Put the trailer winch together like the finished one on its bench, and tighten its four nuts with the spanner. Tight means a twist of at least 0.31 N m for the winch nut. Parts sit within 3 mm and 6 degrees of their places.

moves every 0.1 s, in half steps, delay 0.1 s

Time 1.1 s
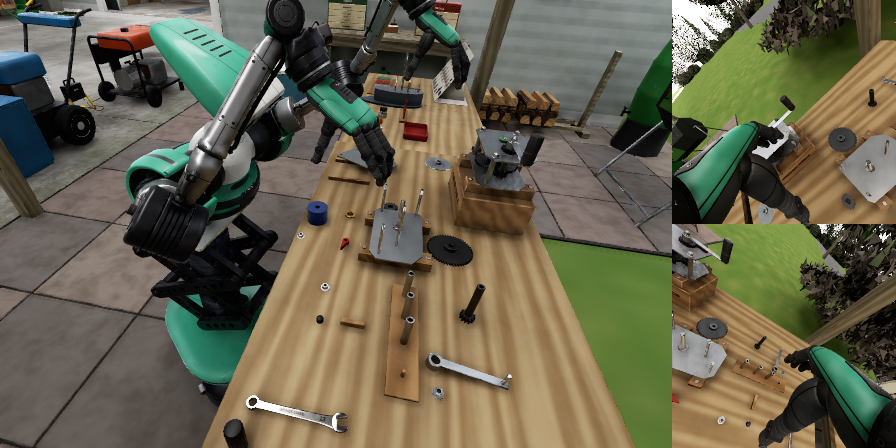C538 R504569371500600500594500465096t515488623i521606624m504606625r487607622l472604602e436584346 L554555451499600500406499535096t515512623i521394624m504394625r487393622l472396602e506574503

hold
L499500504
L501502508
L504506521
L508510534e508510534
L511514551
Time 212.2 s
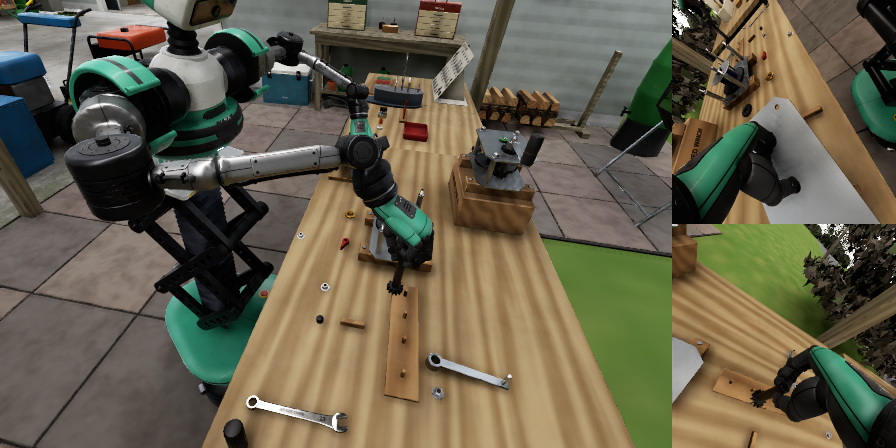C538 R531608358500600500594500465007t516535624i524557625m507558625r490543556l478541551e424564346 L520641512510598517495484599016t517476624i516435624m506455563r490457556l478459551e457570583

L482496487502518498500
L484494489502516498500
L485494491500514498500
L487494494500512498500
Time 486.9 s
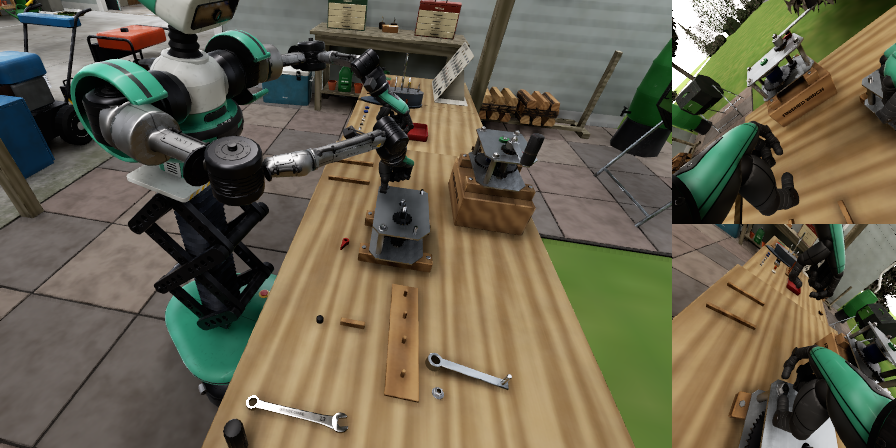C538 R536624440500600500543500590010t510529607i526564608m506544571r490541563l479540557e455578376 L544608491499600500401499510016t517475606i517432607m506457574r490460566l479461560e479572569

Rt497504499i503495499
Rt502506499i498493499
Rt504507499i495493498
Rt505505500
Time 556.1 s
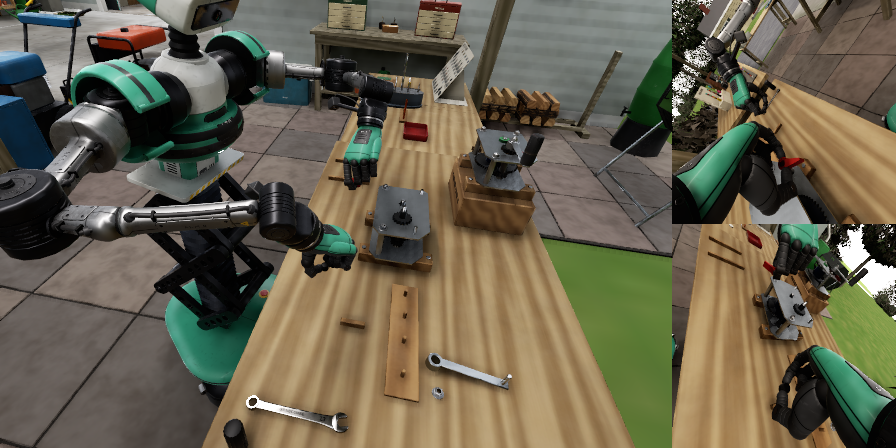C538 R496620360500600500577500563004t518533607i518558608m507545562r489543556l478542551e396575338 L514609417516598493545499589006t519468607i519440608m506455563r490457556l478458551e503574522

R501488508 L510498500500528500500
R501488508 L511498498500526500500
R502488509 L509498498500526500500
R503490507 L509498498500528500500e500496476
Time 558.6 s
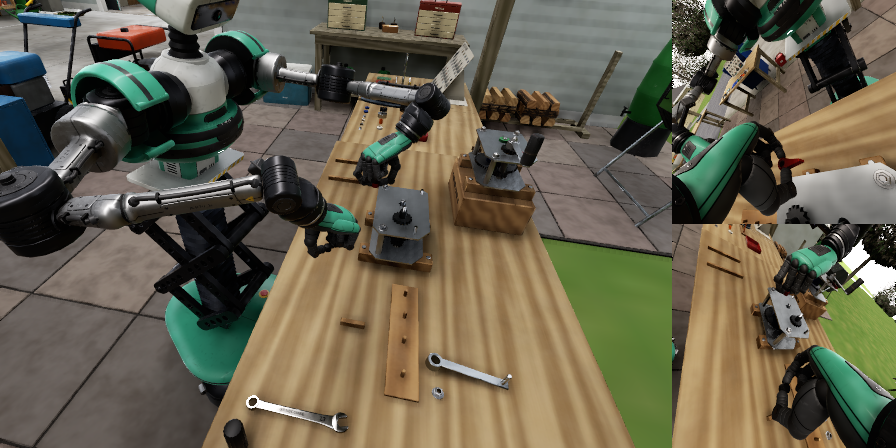C538 R497613365500600500577500563004t518533607i518558608m507545562r489543556l478542551e398574338 L524608416503598482599500516006t518468607i519440608m506455563r490457556l478458551e499572489

B515493500
B523489500
B529486500
B533484500
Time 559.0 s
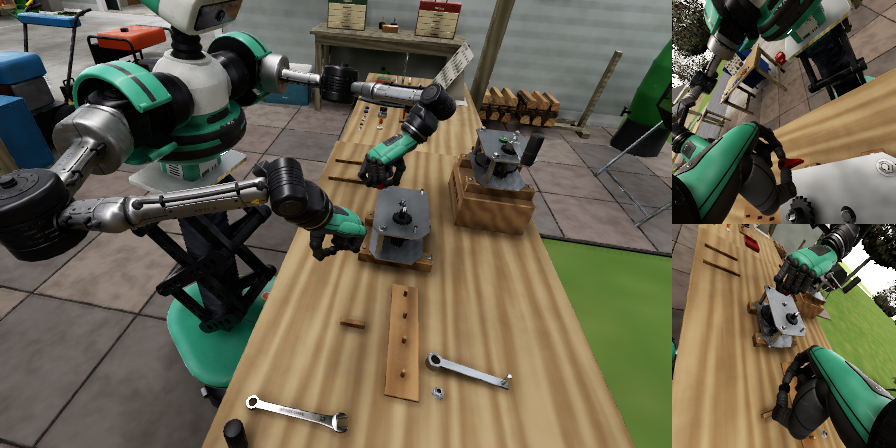C538 R502613360500600500577500563004t518533607i518558608m507545562r489543556l478542551e404574331 L529608410504598482599499517006t518468607i519440608m506455563r490457556l478458551e506572482

B535483500
B535484500
B532485500
B528487500
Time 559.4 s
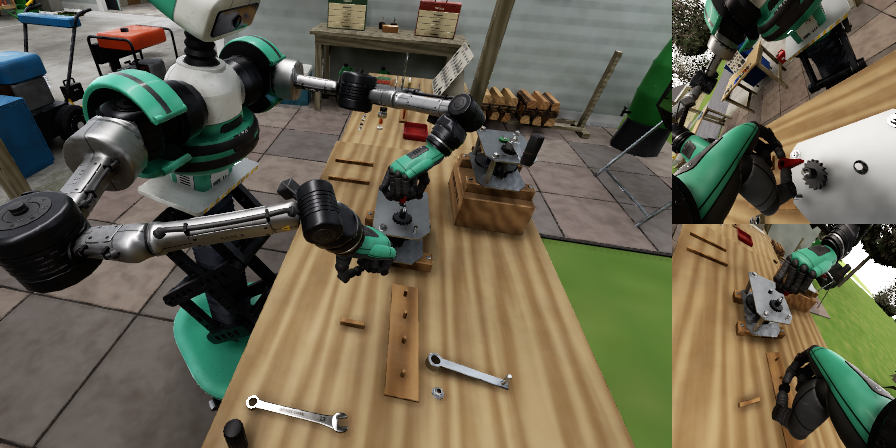C538 R513613348500600500577500563004t518533607i518558608m507545562r489543556l478542551e415574320 L540608399503598483599500517006t518468607i519440608m506455563r490457556l478458551e517572471

B521489500
B514493500
hold
hold
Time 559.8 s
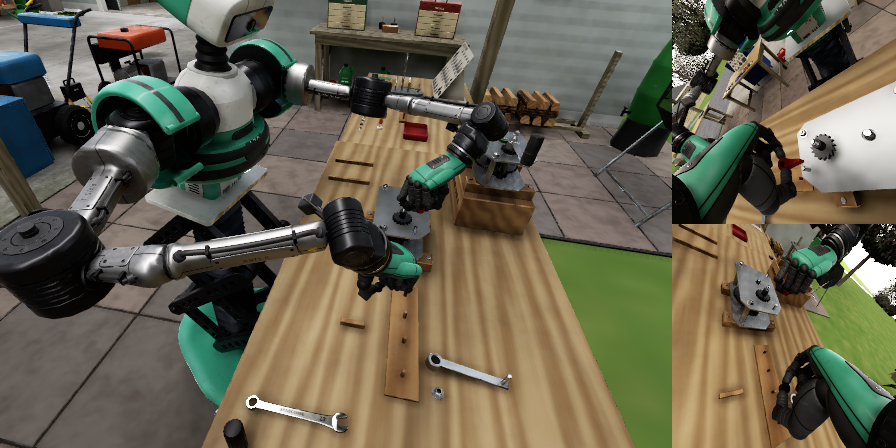C538 R519614341500600500577500563004t518533607i518558608m507545562r489543556l478542551e419574315 L546608392503598483599500517006t518468607i519440608m506455563r490457556l478458551e521572466

hold
hold
hold
hold
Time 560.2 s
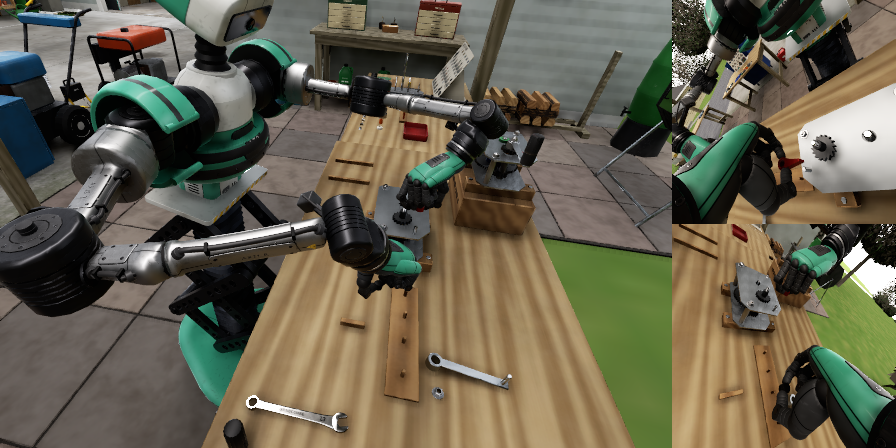C538 R519613342500600500577500563004t518533607i518558608m507545562r489543556l478542551e420574315 L546608393503598482599500517006t518468607i519440608m506455563r490457556l478458551e521571466

hold
hold
hold
L500500500500498500500
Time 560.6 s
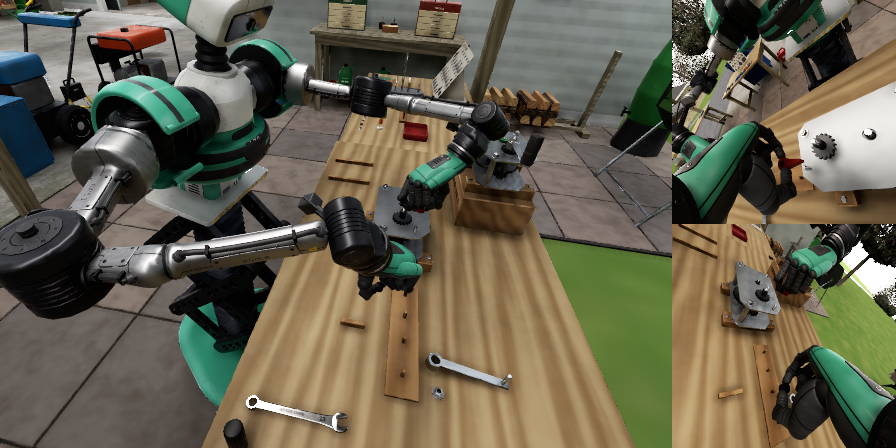C538 R519613342500600500577500563004t518533607i518558608m507545562r489543556l478542551e420574315 L546608392503598482599500517006t518468607i519440608m506455563r490457556l478458551e521572466

L500502498502496500500
L500504500502496500500
L498506500502496500500
L498508502502496500500
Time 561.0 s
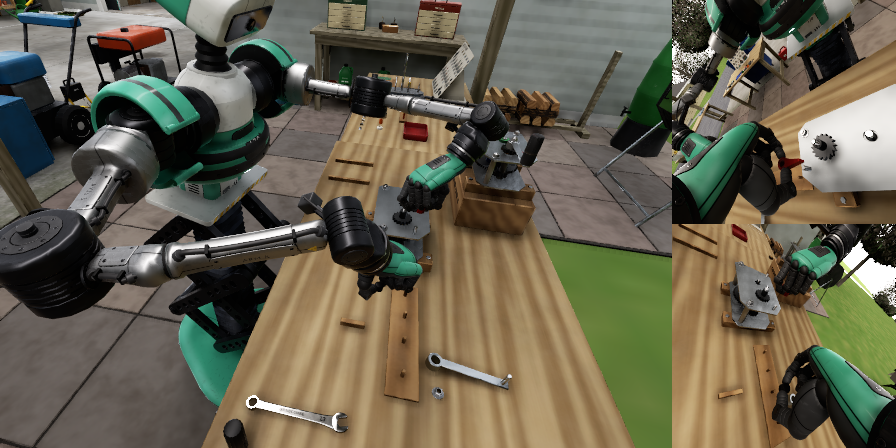C538 R519613342500600500577500563004t518533607i518558608m507545562r489543556l478542551e420574315 L546608392503599483598500518006t518468607i519440608m506455563r490457556l478458551e521572466

L498510500
L500510500
L500510500
L500510500
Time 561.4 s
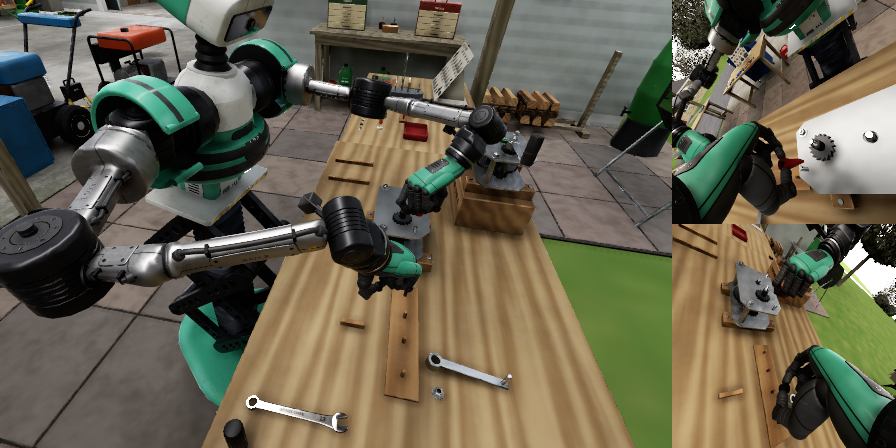C538 R519613342500600500577500563004t518533607i518558608m507545562r489543556l478542551e420574315 L546610392503599484598500520006t518468607i519440608m506455563r490457556l478458551e521573466

L500512500
L500512500
L500512500
L500510500
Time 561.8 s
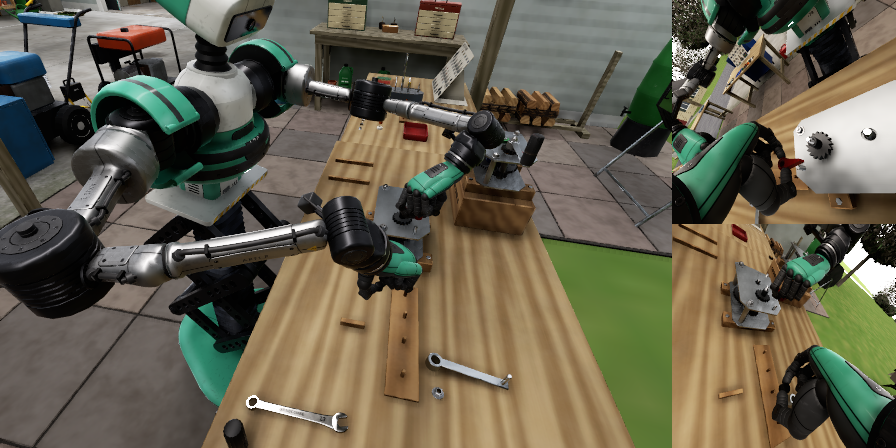C538 R519613342500600500577500563004t518533607i518558608m507545562r489543556l478542551e420574315 L546613392503599484598500520006t518468607i519440608m506455563r490457556l478458551e521574466

L498510502
L498510502
L500510502
L500510500
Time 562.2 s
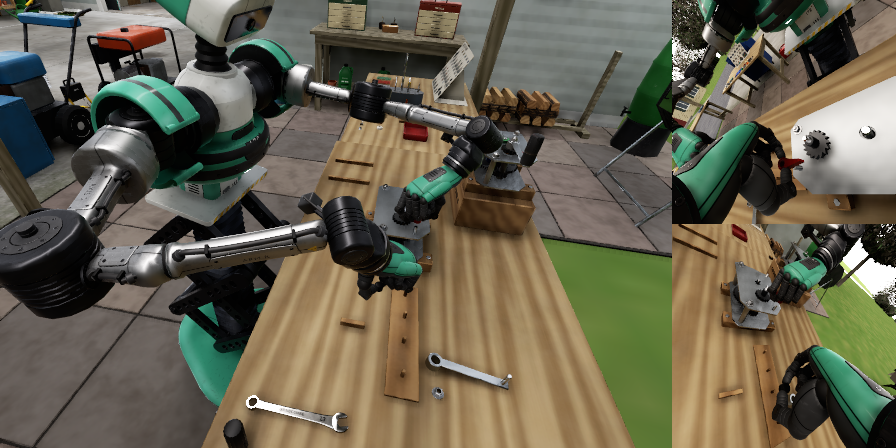C538 R519613342500600500577500563004t518533607i518558608m507545562r489543556l478542551e420574315 L546615392504599484598500520006t518468607i519440608m506455563r490457556l478458551e521575467

L500512500
L500512500
L500512500
L500510500i500506497
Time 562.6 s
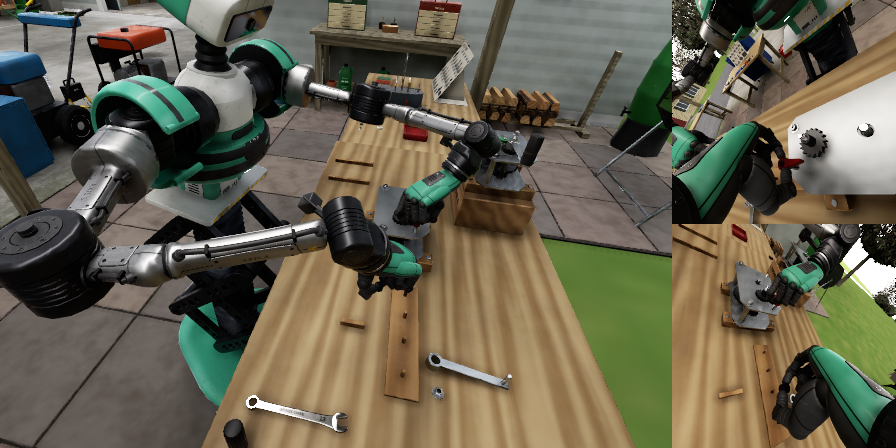C538 R519613342500600500577500563004t518533607i518558608m507545562r489543556l478542551e420574315 L546618392503599484598500520006t518468607i519440608m506455563r490457556l478458551e521577467

L500510500
L500510500
L498512500
L498512500
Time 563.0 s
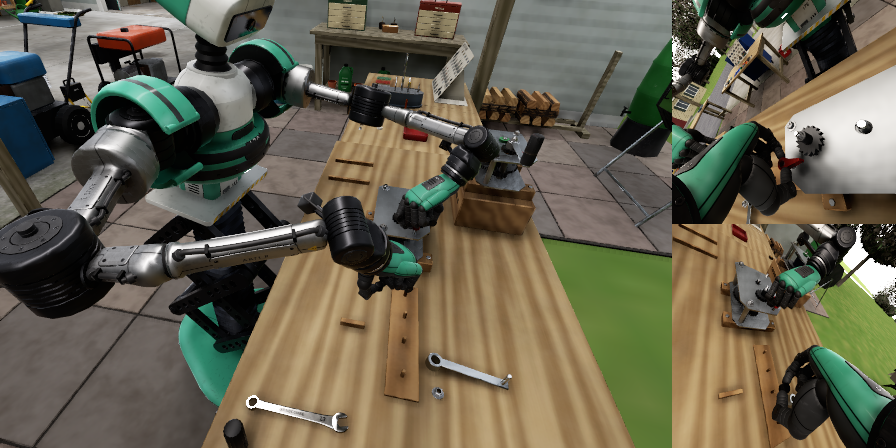C538 R519613342500600500577500563004t518533607i518558608m507545562r489543556l478542551e420574315 L546620392504599484598500520006t518468607i518440608m506455563r490457556l478458551e521578467

L498512500
L498512500
L498510500
L500510500
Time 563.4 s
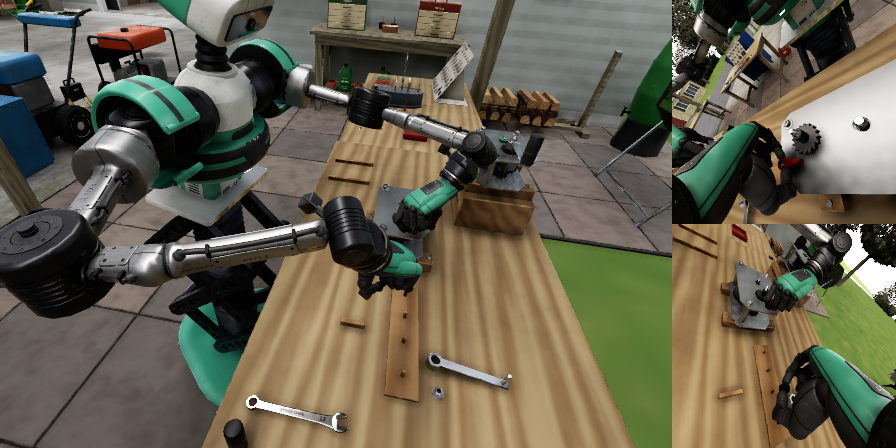C538 R519613342500600500577500563004t518533607i518558608m507545562r489543556l478542551e420574315 L546623392503599484598500520006t518468607i518440608m506455563r490457556l478458551e521579467

L500510500
hold
L500498500
hold
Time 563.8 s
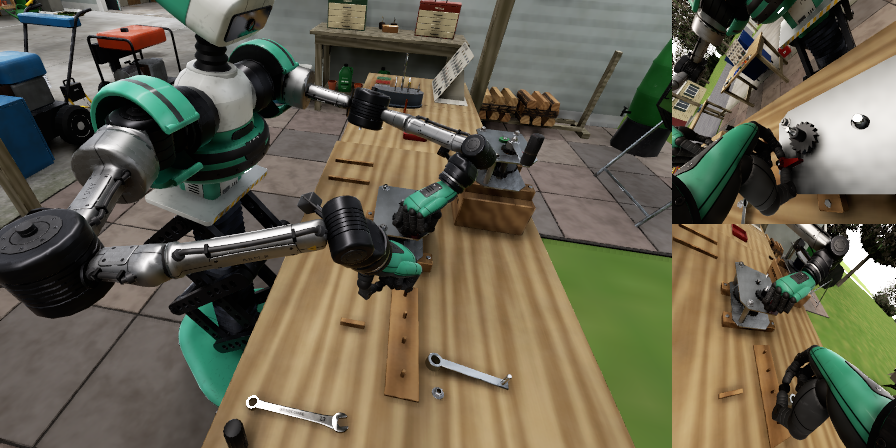C538 R519613342500600500577500563004t518533607i518558608m507545562r489543556l478542551e420574315 L546624392503599484598500520006t518468606i518440608m506455563r490457556l478458551e521580467

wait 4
Lt500498499i500503499
Lt500499500i500501500
Lt500501500i500499500
Lt500502500i500498500
L498500500t500503500
Lt500503500i500497500
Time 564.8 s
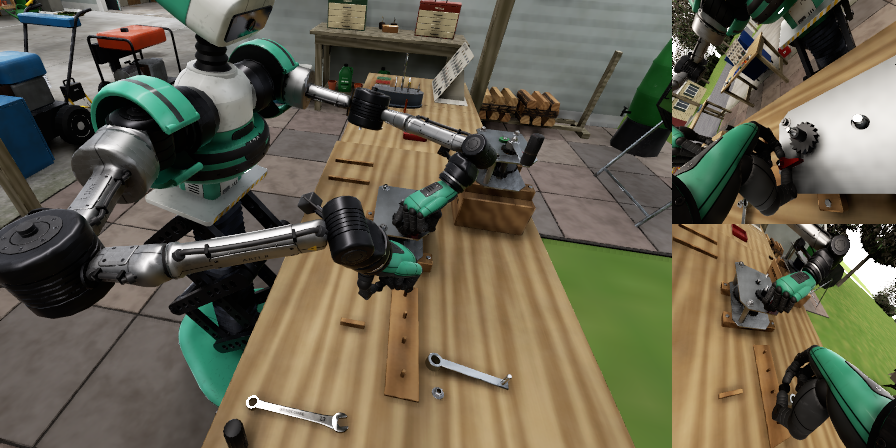C538 R519613342500600500577500563004t518533607i518558608m507545562r489543556l478542551e420574315 L546624392503599484598500520008t518470607i518438608m506455563r490457556l478458551e521580467

Lt500504500
Lt500502500i500497500m500500501r500500501l500500501
Lt499500500m500501505r500502503l500500503
Li499499500m500500506r500503504l500501503
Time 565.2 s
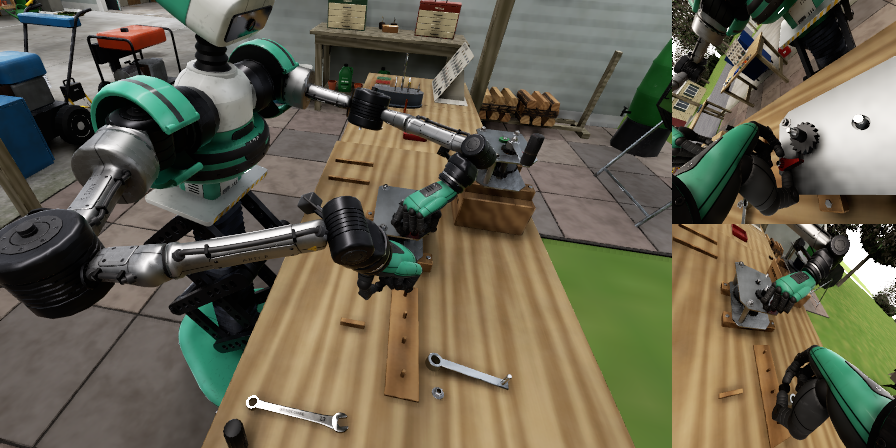C538 R519613342500600500577500563004t518533607i518558608m507545562r489543556l478542551e420574315 L546624392503599484598500520014t518474607i518435608m506455564r490457557l478458552e521580467

Lm500500506r500503504l501502505
Lm500500505r500501506l501502504
Lm500501504l500500503
Lm500501503l500500502
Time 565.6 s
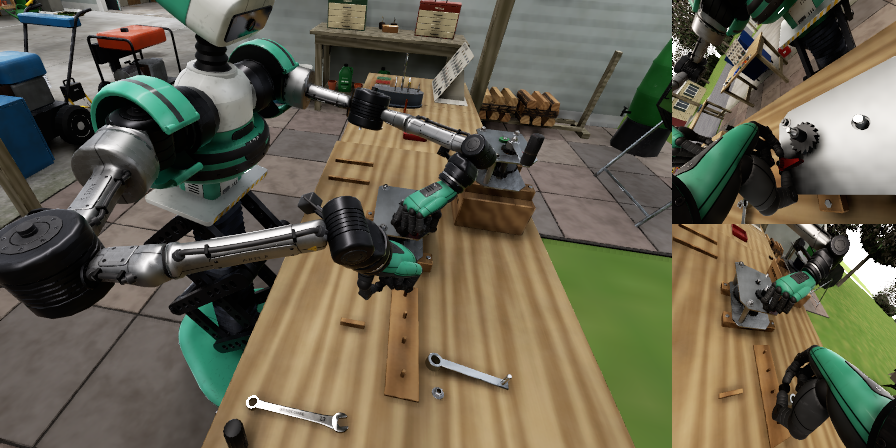C538 R519613342500600500577500563004t518533607i518558608m507545562r489543556l478542551e420574315 L546624392503599484598500520013t517473607i517434608m506456572r490460564l479461557e521580467

L500496500r500500502l500500502
L500492500m500500501r500500501
L500482500
L500472502
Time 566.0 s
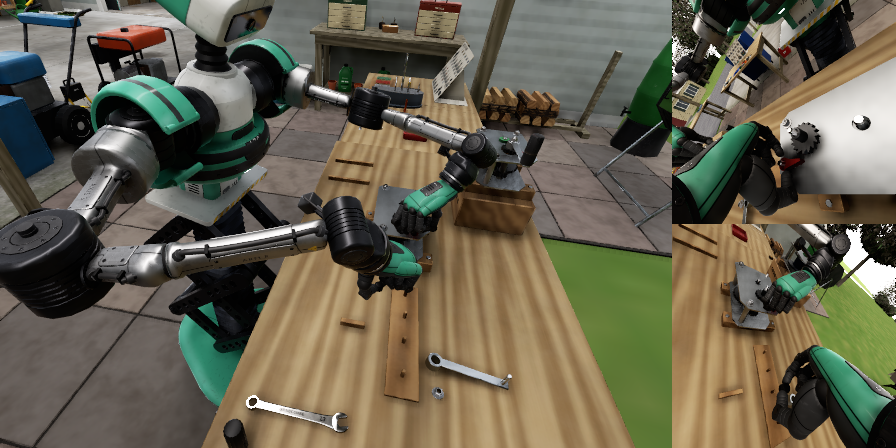C538 R519613342500600500577500563004t518533607i518558608m507545562r489543556l478542551e420574315 L546623392503599484598500520013t517473607i517434608m506456574r490460566l478461559e521579467

L500460502
L500448500
L500444502500496500500
L500448510500492500500
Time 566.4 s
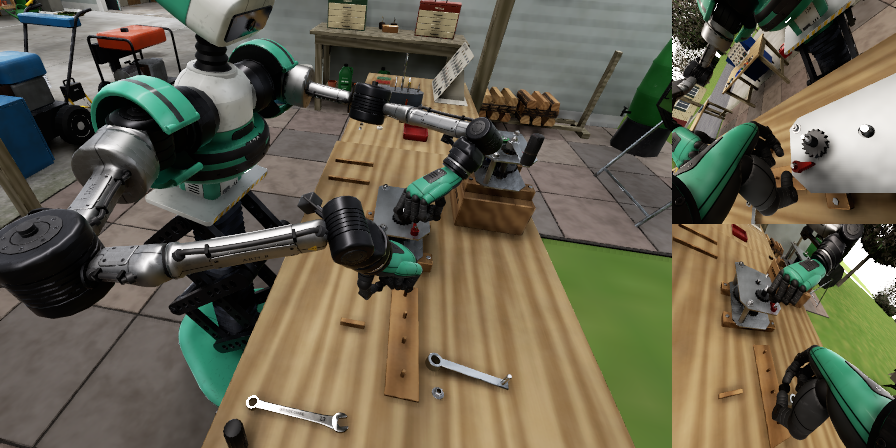C538 R519613342500600500577500563004t518533607i518558608m507545562r489543556l478542551e420574315 L546613392504599484598500521013t517473607i517434608m506456574r490460566l478461559e521575467

L504462523500486500500
L506478536502478502500
L507490542502474502500e516506568
L506496544502472502500
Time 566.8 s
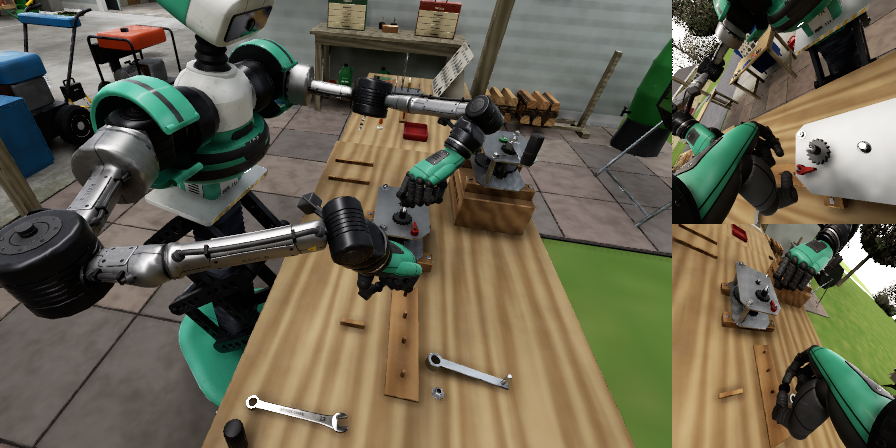C538 R519613342500600500577500563004t518533607i518558608m507545562r489543556l478542551e420574315 L547607399505599486594500534013t517473607i517434608m506456574r490460566l478461559e524575477

L504494543502472502500
L506494544502472502500
L507494542502472502500
L507494542502472502500
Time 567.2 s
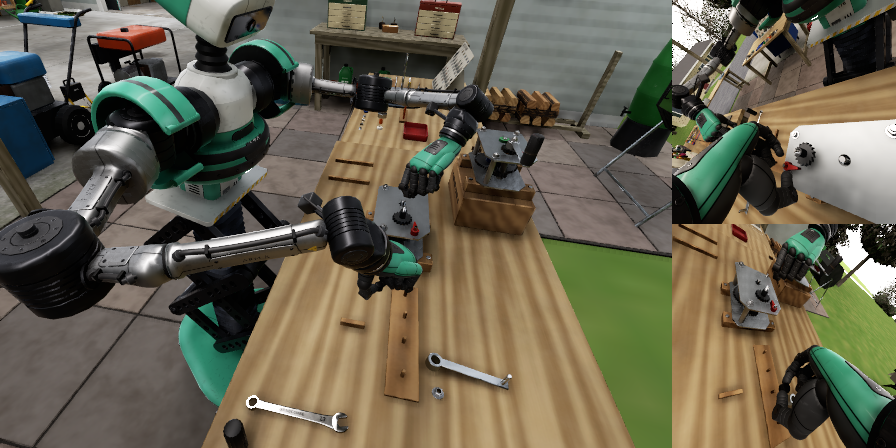C538 R519613342500600500577500563004t518533607i518558608m507545562r489543556l478542551e420574315 L548606408507599488585500553013t517473607i517434608m506456574r490460566l478461559e526577491

L507494542502472502500
L506496544502472502500
L506494544502472502500
L507494542502472500500e490494555
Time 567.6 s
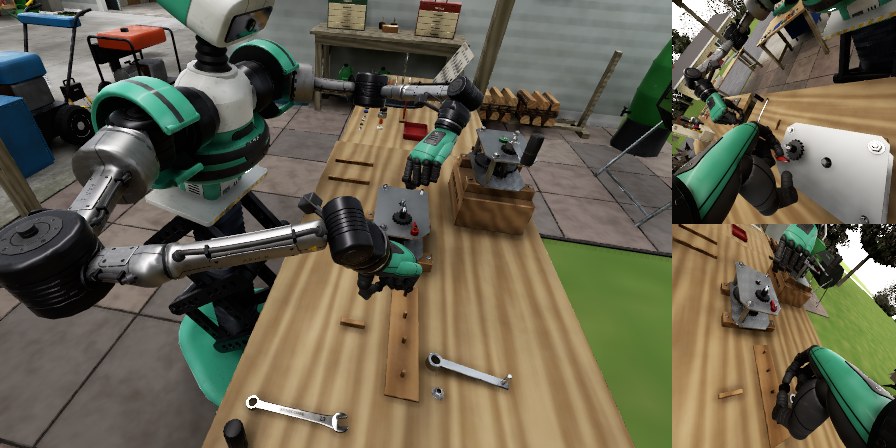C538 R519613342500600500577500563004t518533607i518558608m507545562r489543556l478542551e420574315 L549606415508599490574501567013t517473607i517434608m506456574r490460566l478461559e525578500

L507494542504472501500
R502498502 L507494542504472503500
R503500507 L507496542502472502500
R506500511 L507494542502472502500
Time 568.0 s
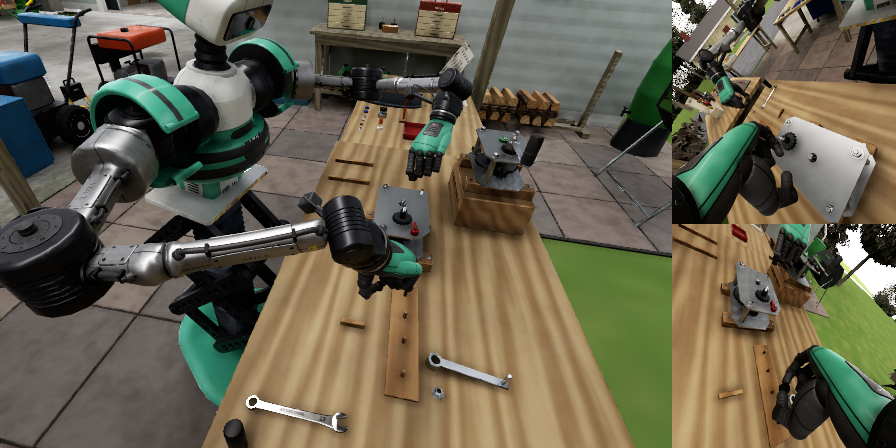C538 R519613342500600500577500563004t518533607i518558608m507545562r489543556l478542551e420573315 L551604424508599494559500580013t517473607i517434608m506456574r490460566l478461559e522577511

R507498516 L506494544502472502500
R509498520 L506494544502472502500
R512498525 L506496544502472502500i500499500
R515498529 L507500542500472502500
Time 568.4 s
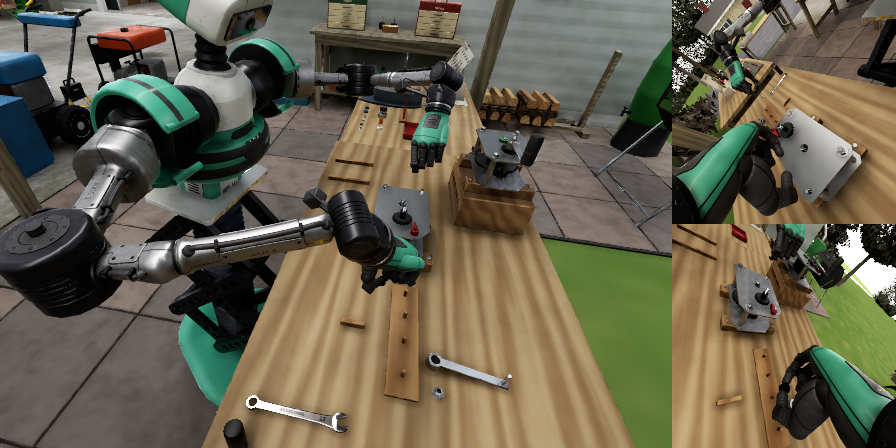C538 R521613345500600500577500563004t518533607i518558608m507545562r489543556l478542551e422574315 L552603433508600497542500591013t517473607i517434608m506456574r490460566l478461559e519577521

R518498534 L506502544500472502500t500501500
R521498539 L506502544500472502500
R523498539 L506502544500472502500i500499499
R523496541 L506504544500472502500
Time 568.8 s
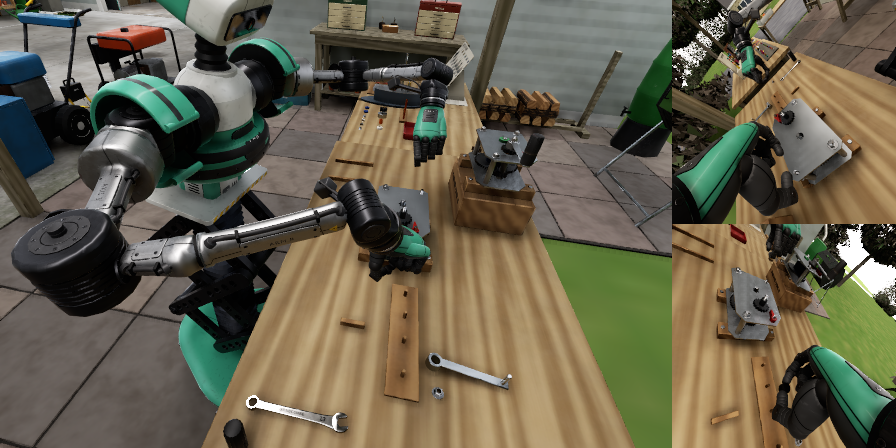C538 R525613353500600500577500563004t518533607i518558608m507545562r489543556l478542551e426574316 L553604442507600498523500597014t517474607i517433608m506456574r490460566l478461559e514577531

R523496543 L506504544500472502500t500501500i500499500
R523496543 L506502544500472502500
R523496543 L504502545500474502500i500499500
R521496542 L506502546500472502500
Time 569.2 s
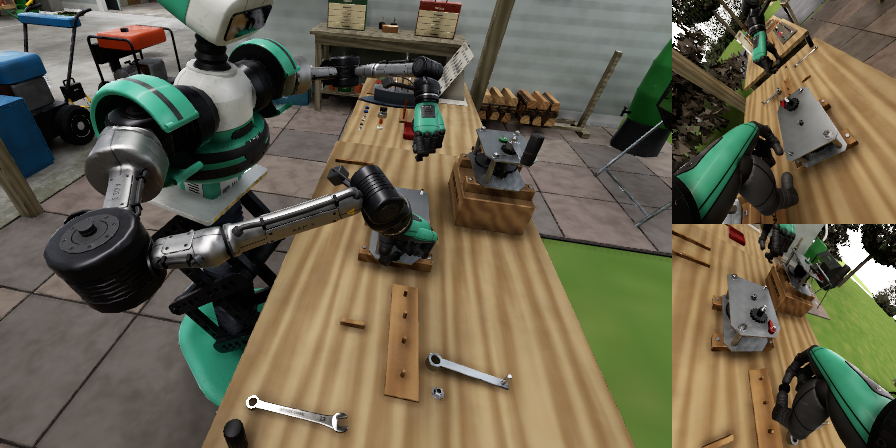C538 R530612362500600500577500563004t518533607i518558608m507545562r489543556l478542551e435575318 L555605452506600499501501600015t517474607i517432608m506456574r490460566l478461559e506575541

R521498542 L506504544500472502500t500501500i500499500
R521498540e533494510 L506504544500472502500
R523498541 L506504544500472502500i500499500e466486530
R523496543 L506504544502472502500
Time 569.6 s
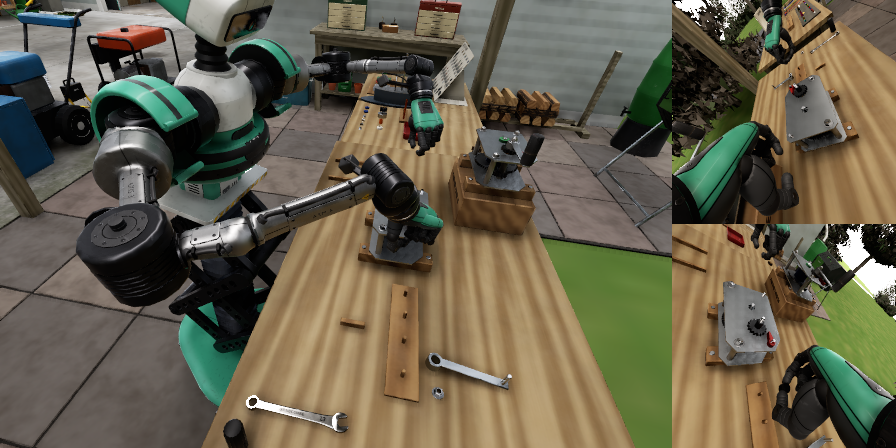C538 R534612370500600500577500563004t518533607i518558608m507545562r489543556l478542551e440574320 L556606460505600500483501599017t517475607i517431608m506456574r490460566l478461559e500574546

R525492543 L506500544500472502500t500501500i500499500
R523498543 L504506543500472502500
R523496541 L506504544500472502500i500499500
R523496543 L508502544500472502500
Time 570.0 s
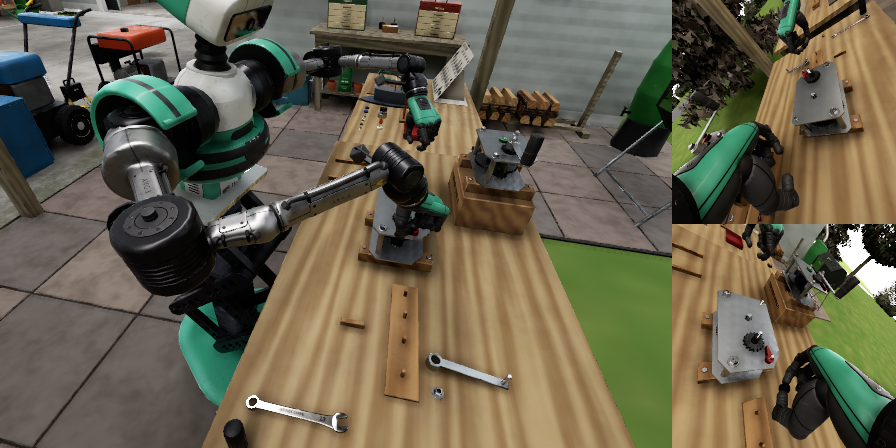C538 R540611380500600500577500563004t518533607i518558608m507545562r489543556l478542551e449573324 L557606470503600500461501592018t517476607i517430608m506456574r490460566l478461559e491571553

R521500540 L506502544500472502500t500501500i500499500
R519504540 L504502543500472502500
R518510536 L504504543500472502500i499499500
R515516529 L504504543502472502500
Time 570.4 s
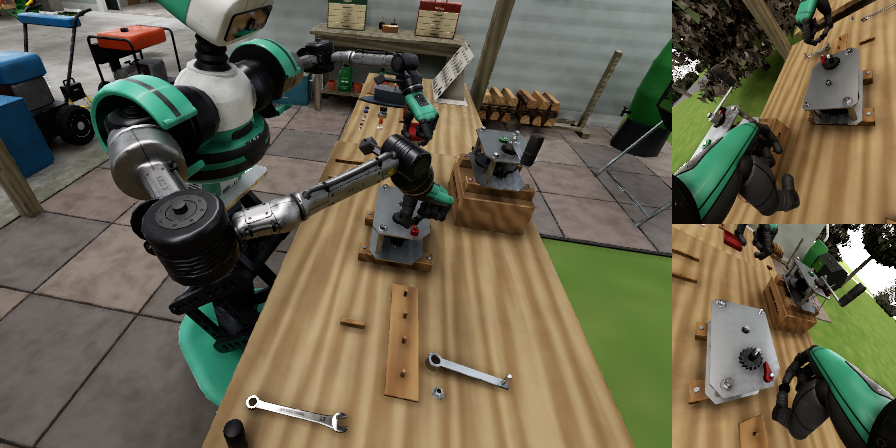C538 R543611387500600500577500563004t518533607i518558608m507545562r489543556l478542551e454573327 L558607478502600500445501584020t517477607i517429608m506456574r490460566l478461559e486569556

R510520524 L505504542502474502500t500501500i500499500
R509520518 L505502540500474502500i500499500
R507518516 L506502536500478502500
R506514513 L505502529500482500500
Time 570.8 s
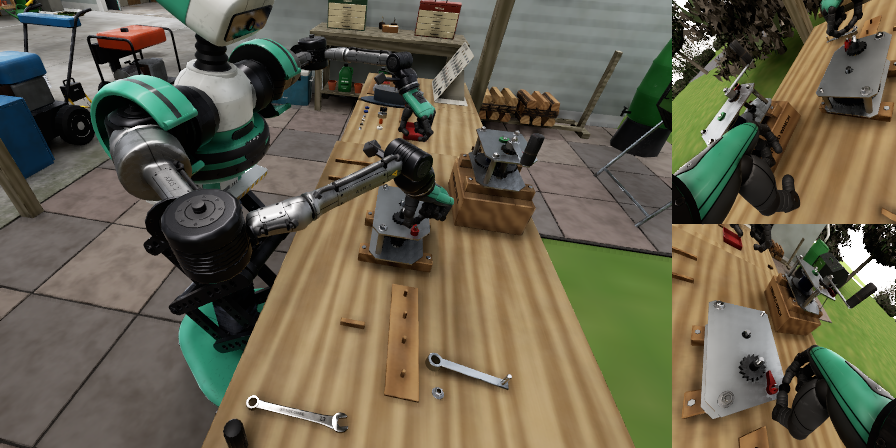C538 R546616392500600500577500563004t518533607i518558608m507545562r489543556l478542551e458575330 L559608487500600500429500571021t517478607i517428608m506456574r490460566l478461559e479567559

R502510509 L502502523500486500500
R501508504 L499500514500490500500
R502504502 L501500508
hold
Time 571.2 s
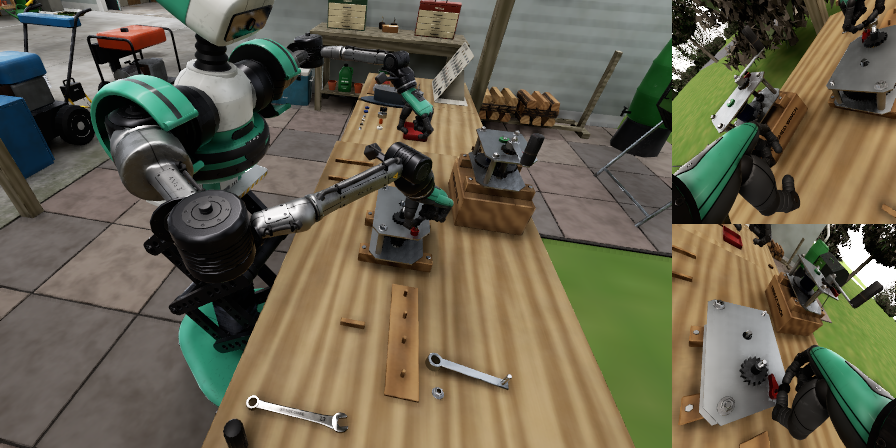C538 R547618393500600500577500563004t518533607i518558608m507545562r489543556l478542551e459576331 L560608490500600500424500565021t517478607i517428608m506456574r490460566l478461559e477566560

hold
hold
R498500500
R496500497
hold
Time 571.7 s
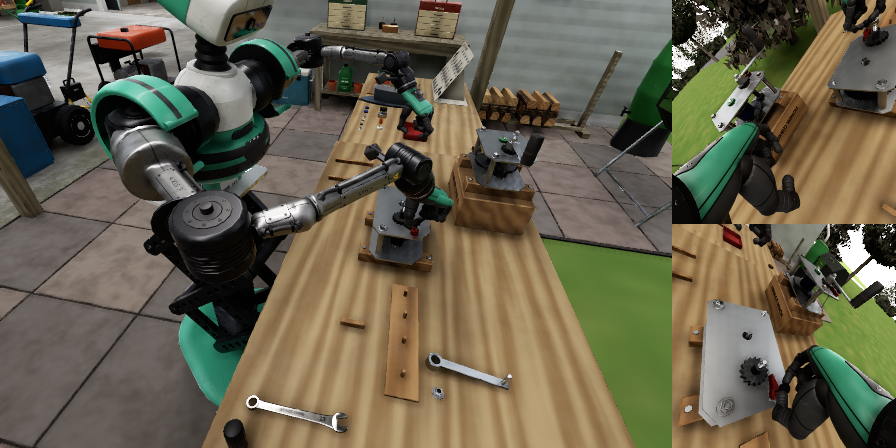C538 R546618393500600500577500563004t518533607i518558608m507545562r489543556l478542551e459576331 L560608491500600500424500565021t517478607i517428608m506456574r490460566l478461559e477566560

R498502498
R500504500
R500504500
R500504500
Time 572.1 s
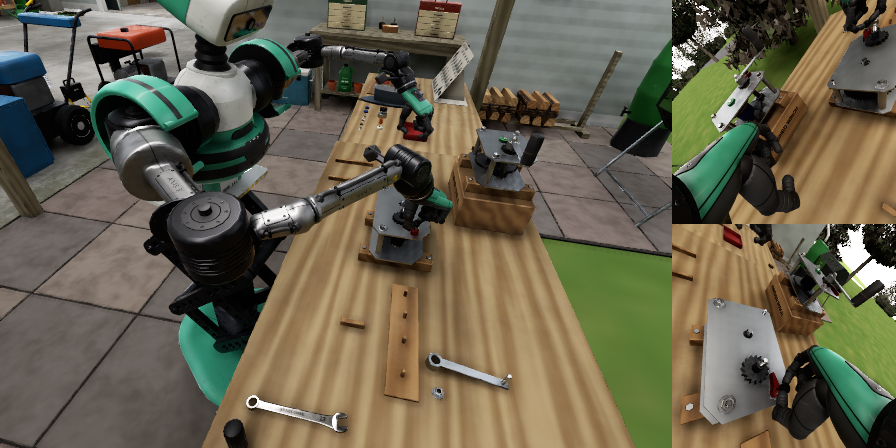C538 R546619393500600500577500563004t518533607i518558608m507545562r489543556l478542551e459576331 L560608491500600500424500565021t517478607i517428608m506456574r490460566l478461559e477566560

R500506500
R500506500
R500504500
R500504500
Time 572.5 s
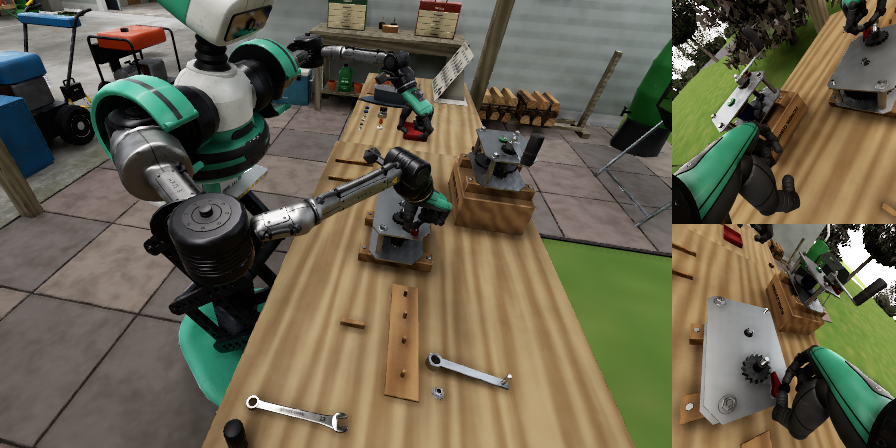C538 R546620393500600500577500563004t518533607i518558608m507545562r489543556l478542551e459577331 L560608491500600500424500565021t517478607i517428608m506456574r490460566l478461559e477566560

R500506500
R500506500
R498506500
R498506500
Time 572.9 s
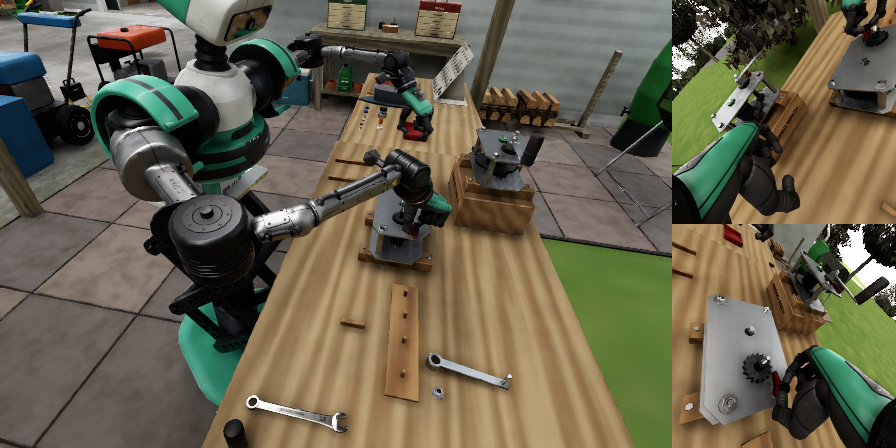C538 R546621393500600500577500563004t518533607i518558608m507545562r489543556l478542551e459578331 L560608491500600500424500565021t517478607i517428608m506456574r490460566l478461559e477566560

R500506500
R500504500e500494500
hold
R500500500
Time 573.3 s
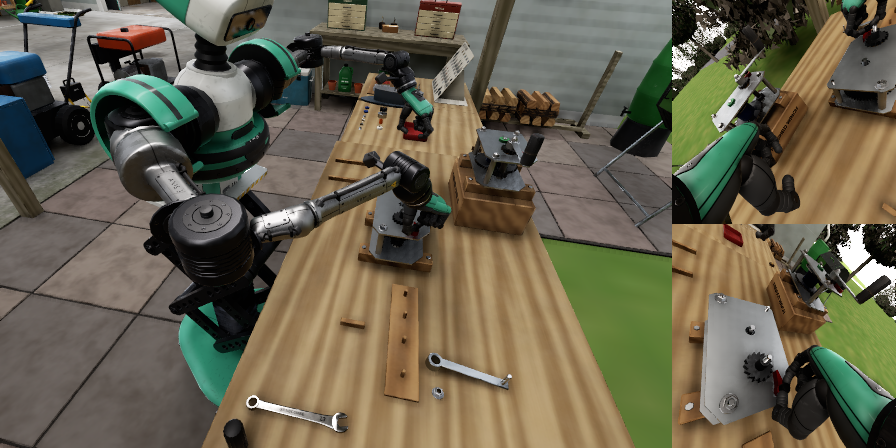C538 R546622393500600500577500563004t518533607i518558607m507545562r489543556l478542551e458577331 L560608491500600500424500565021t517478607i517428608m506456574r490460566l478461559e477566560

hold
hold
hold
hold
hold
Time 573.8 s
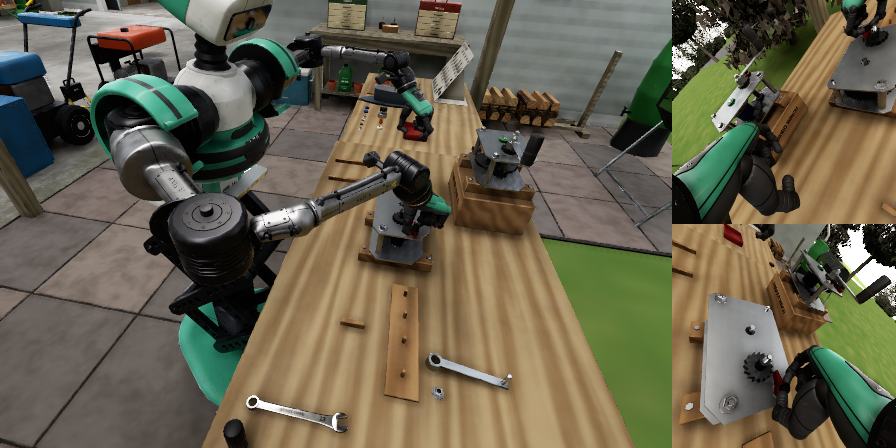C538 R546622393500600500577500563004t518533607i518558607m507545562r489543556l478542551e459577331 L560608491500600500424500565021t517478607i517428608m506456574r490460566l478461559e477566560

hold
R500502500
R500504500
R498506500
R498508500
R500508500
hold
R500510500
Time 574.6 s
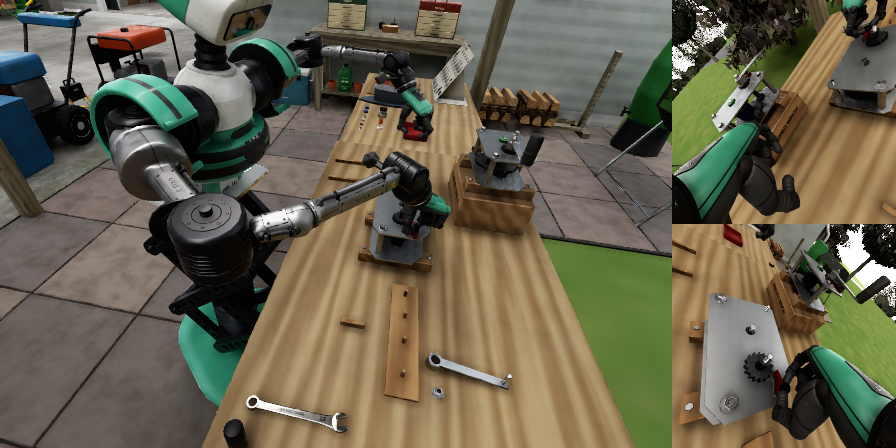C538 R546622393500600500577500563004t518533606i518558607m507545562r489543556l478542551e458577331 L560608491500600500424500565021t517478607i517428608m506456574r490460566l478461559e477566560

hold
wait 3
R498508500t500502500i500497499
R498506500t500501500i500499500
R500502500t500499500i500501500
